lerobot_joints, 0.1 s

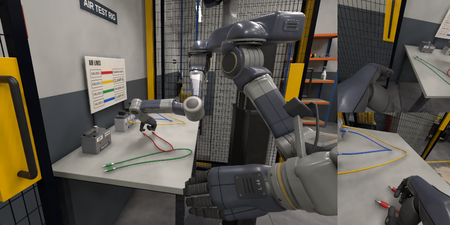R joints -62 47 92 85 91 90 -48, 383 -286 36, 20 -32 -93, -85 -53 0, 11, tips 18 28 107, 17 66 108, 6 43 74, -10 41 66, -21 39 59. L joints 106 46 -47 74 94 -115 -27, 257 471 191, -9 -71 -69, -99 13 0, 96, tips 15 12 123, 21 -106 124, 4 -106 125, -13 -107 122, -28 -104 102. Torso joints 621. Base. Camera 403 766 430, -15 -96 -26, -99 15 0
{"right_j1.pos": -61.7, "right_j2.pos": 47.0, "right_j3.pos": 92.3, "right_j4.pos": 84.7, "right_j5.pos": 90.9, "right_j6.pos": 90.0, "right_j7.pos": -48.4, "right_grip.pos": 12, "right_thumb_x.pos": 17.8, "right_thumb_y.pos": 28.3, "right_thumb_z.pos": 106.8, "right_index_x.pos": 17.3, "right_index_y.pos": 66.1, "right_index_z.pos": 107.8, "right_middle_x.pos": 6.0, "right_middle_y.pos": 43.1, "right_middle_z.pos": 73.9, "right_ring_x.pos": -9.9, "right_ring_y.pos": 40.7, "right_ring_z.pos": 65.7, "right_little_x.pos": -21.0, "right_little_y.pos": 39.4, "right_little_z.pos": 59.5, "left_j1.pos": 106.3, "left_j2.pos": 46.4, "left_j3.pos": -47.2, "left_j4.pos": 74.1, "left_j5.pos": 93.6, "left_j6.pos": -115.5, "left_j7.pos": -26.8, "left_grip.pos": 100, "left_thumb_x.pos": 15.0, "left_thumb_y.pos": 12.0, "left_thumb_z.pos": 123.1, "left_index_x.pos": 21.1, "left_index_y.pos": -105.7, "left_index_z.pos": 124.2, "left_middle_x.pos": 4.0, "left_middle_y.pos": -106.2, "left_middle_z.pos": 125.3, "left_ring_x.pos": -12.5, "left_ring_y.pos": -106.9, "left_ring_z.pos": 121.5, "left_little_x.pos": -28.1, "left_little_y.pos": -104.4, "left_little_z.pos": 102.2, "t1.pos": 620.5, "forward.pos": 0.0, "left.pos": 0.0, "turn_left.pos": 0.0}

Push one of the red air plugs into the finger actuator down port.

{"right_j1.pos": -58.8, "right_j2.pos": 45.6, "right_j3.pos": 92.7, "right_j4.pos": 80.9, "right_j5.pos": 92.0, "right_j6.pos": 87.5, "right_j7.pos": -46.9, "right_grip.pos": 12, "right_thumb_x.pos": 17.7, "right_thumb_y.pos": 28.3, "right_thumb_z.pos": 106.8, "right_index_x.pos": 17.3, "right_index_y.pos": 65.8, "right_index_z.pos": 107.9, "right_middle_x.pos": 6.0, "right_middle_y.pos": 43.3, "right_middle_z.pos": 74.2, "right_ring_x.pos": -9.9, "right_ring_y.pos": 40.8, "right_ring_z.pos": 65.3, "right_little_x.pos": -21.3, "right_little_y.pos": 39.5, "right_little_z.pos": 58.8, "left_j1.pos": 106.3, "left_j2.pos": 46.4, "left_j3.pos": -47.2, "left_j4.pos": 74.2, "left_j5.pos": 93.6, "left_j6.pos": -115.5, "left_j7.pos": -26.7, "left_grip.pos": 100, "left_thumb_x.pos": 15.0, "left_thumb_y.pos": 12.0, "left_thumb_z.pos": 123.1, "left_index_x.pos": 21.1, "left_index_y.pos": -105.7, "left_index_z.pos": 124.2, "left_middle_x.pos": 4.0, "left_middle_y.pos": -106.2, "left_middle_z.pos": 125.3, "left_ring_x.pos": -12.6, "left_ring_y.pos": -106.9, "left_ring_z.pos": 121.5, "left_little_x.pos": -28.2, "left_little_y.pos": -104.4, "left_little_z.pos": 102.2, "t1.pos": 620.5, "forward.pos": 0.0, "left.pos": 0.1, "turn_left.pos": 0.0}
